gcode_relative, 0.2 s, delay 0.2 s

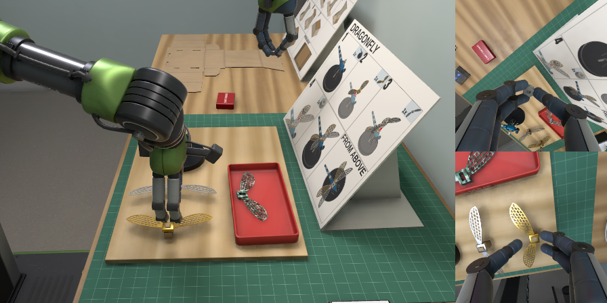R 498 -277 73, -1 -2 -100, -12 -99 2, 28, tips 0 -23 145, 12 23 146, -12 22 146. L 714 103 211, 0 0 -100, 73 -69 0, 5, tips 0 11 144, 12 -13 146, -12 -9 145. Base. Camera 569 -835 544, 3 84 -54, 100 -4 0

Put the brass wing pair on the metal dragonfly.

T1 G91 G1 X-2.6 Y-1.5 Z-4.2 A0.4 B-0.1 C1.9 S28.9
T1 M100 (thumb) 0.0 -4.6 1.3
T1 M100 (index) 0.0 2.7 1.2
T1 M100 (middle) 0.0 3.2 1.2
T2 G91 G1 X0.0 Y0.0 Z0.0 A0.0 B0.0 C0.0 S0.5
